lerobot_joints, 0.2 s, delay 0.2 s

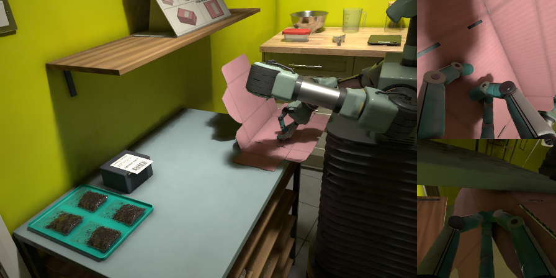R joints 57 26 -48 50 -72 119 -23, 533 -93 843, -34 93 13, -88 -36 31, 0, tips 0 -5 146, 5 3 146, -4 3 147. L joints 106 14 -107 144 -163 119 91, 414 52 825, 66 0 -75, 75 0 66, 44, tips 0 -21 119, 30 -15 145, -32 -14 146. Torso joints 184. Base. Camera 81 1142 1413, 45 -75 -48, -88 -47 -8
{"right_j1.pos": 56.8, "right_j2.pos": 25.6, "right_j3.pos": -47.8, "right_j4.pos": 49.9, "right_j5.pos": -71.9, "right_j6.pos": 119.0, "right_j7.pos": -22.6, "right_grip.pos": 0, "right_thumb_x.pos": 0.0, "right_thumb_y.pos": -5.3, "right_thumb_z.pos": 145.8, "right_index_x.pos": 5.3, "right_index_y.pos": 2.9, "right_index_z.pos": 146.1, "right_middle_x.pos": -4.4, "right_middle_y.pos": 3.1, "right_middle_z.pos": 146.9, "left_j1.pos": 106.2, "left_j2.pos": 14.3, "left_j3.pos": -107.1, "left_j4.pos": 143.7, "left_j5.pos": -163.0, "left_j6.pos": 118.7, "left_j7.pos": 90.8, "left_grip.pos": 31, "left_thumb_x.pos": 0.0, "left_thumb_y.pos": -20.7, "left_thumb_z.pos": 119.3, "left_index_x.pos": 30.3, "left_index_y.pos": -15.3, "left_index_z.pos": 145.1, "left_middle_x.pos": -32.3, "left_middle_y.pos": -13.7, "left_middle_z.pos": 146.3, "t1.pos": 183.6, "forward.pos": 0.0, "left.pos": 0.0, "turn_left.pos": 0.0}

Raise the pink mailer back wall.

{"right_j1.pos": 56.1, "right_j2.pos": 23.7, "right_j3.pos": -48.4, "right_j4.pos": 44.7, "right_j5.pos": -69.3, "right_j6.pos": 120.5, "right_j7.pos": -14.4, "right_grip.pos": 34, "right_thumb_x.pos": 0.0, "right_thumb_y.pos": 24.2, "right_thumb_z.pos": 122.9, "right_index_x.pos": -30.8, "right_index_y.pos": -17.5, "right_index_z.pos": 108.9, "right_middle_x.pos": 32.5, "right_middle_y.pos": -18.6, "right_middle_z.pos": 107.5, "left_j1.pos": 106.0, "left_j2.pos": 14.1, "left_j3.pos": -107.9, "left_j4.pos": 143.3, "left_j5.pos": -163.5, "left_j6.pos": 118.6, "left_j7.pos": 90.9, "left_grip.pos": 34, "left_thumb_x.pos": 0.0, "left_thumb_y.pos": -20.8, "left_thumb_z.pos": 119.2, "left_index_x.pos": 30.9, "left_index_y.pos": -19.0, "left_index_z.pos": 146.1, "left_middle_x.pos": -34.0, "left_middle_y.pos": -19.2, "left_middle_z.pos": 147.6, "t1.pos": 183.7, "forward.pos": 0.0, "left.pos": 0.1, "turn_left.pos": 0.0}
